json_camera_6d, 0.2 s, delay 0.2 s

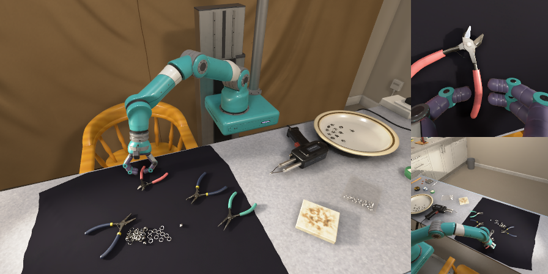R -223 125 829, -5 94 33, -98 1 -18, 18, tips 0 -17 108, 10 16 109, -10 16 109. Camera 1351, -2 -79 -61
{"arm": {"position": [-0.223, 0.125, 0.829], "rotation": [0.173, 0.329, -0.928, -0.984, 0.007, -0.180], "gripper": 0.018, "thumb": [0.000, -0.017, 0.108], "index": [0.010, 0.016, 0.109], "middle": [-0.010, 0.016, 0.109]}}

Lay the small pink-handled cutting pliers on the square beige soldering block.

{"arm": {"position": [-0.223, 0.141, 0.835], "rotation": [0.173, 0.328, -0.929, -0.983, 0.005, -0.181], "gripper": 0.018, "thumb": [0.000, -0.017, 0.108], "index": [0.010, 0.016, 0.110], "middle": [-0.010, 0.016, 0.110]}}
